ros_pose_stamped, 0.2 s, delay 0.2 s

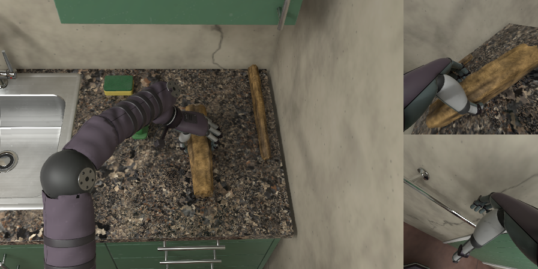R 481 92 268, 0 0 -100, 100 0 0, 114, tips 15 -24 137, 21 109 141, 4 109 141, -13 110 136, -28 111 118. L 324 744 41, 15 0 -99, -99 -3 -15, 62, tips 16 -6 140, 21 -83 141, 4 -83 140, -13 -84 136, -27 -82 121. Camera 264 99 1102, 6 55 -84, 100 -4 4
right_pose: {position: {x: 0.4806, y: 0.0918, z: 0.2680}, orientation: {x: -0.707, y: -0.708, z: 0.001, w: 0.000}}
right_gripper: {position: 0.1142}
right_thumb: {thumb_x: 0.0150, thumb_y: -0.0244, thumb_z: 0.1374}
right_index: {index_x: 0.0211, index_y: 0.1092, index_z: 0.1406}
right_middle: {middle_x: 0.0039, middle_y: 0.1095, middle_z: 0.1405}
right_ring: {ring_x: -0.0126, ring_y: 0.1100, ring_z: 0.1359}
right_little: {little_x: -0.0281, little_y: 0.1111, little_z: 0.1181}
left_pose: {position: {x: 0.3244, y: 0.7441, z: 0.0407}, orientation: {x: -0.717, y: 0.693, z: -0.052, w: 0.053}}
left_gripper: {position: 0.0619}
left_thumb: {thumb_x: 0.0164, thumb_y: -0.0062, thumb_z: 0.1402}
left_index: {index_x: 0.0206, index_y: -0.0829, index_z: 0.1406}
left_middle: {middle_x: 0.0038, middle_y: -0.0834, middle_z: 0.1405}
left_ring: {ring_x: -0.0129, ring_y: -0.0841, ring_z: 0.1357}
left_little: {little_x: -0.0274, little_y: -0.0825, little_z: 0.1208}

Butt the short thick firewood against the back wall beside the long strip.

right_pose: {position: {x: 0.4805, y: 0.0914, z: 0.2679}, orientation: {x: -0.707, y: -0.708, z: 0.002, w: 0.000}}
left_pose: {position: {x: 0.3293, y: 0.7509, z: 0.0775}, orientation: {x: -0.718, y: 0.692, z: -0.052, w: 0.054}}
left_gripper: {position: 0.0468}
left_thumb: {thumb_x: 0.0174, thumb_y: -0.0400, thumb_z: 0.1340}
left_index: {index_x: 0.0198, index_y: -0.0631, index_z: 0.1375}
left_middle: {middle_x: 0.0040, middle_y: -0.0729, middle_z: 0.1384}
left_ring: {ring_x: -0.0126, ring_y: -0.0796, ring_z: 0.1351}
left_little: {little_x: -0.0274, little_y: -0.0807, little_z: 0.1208}
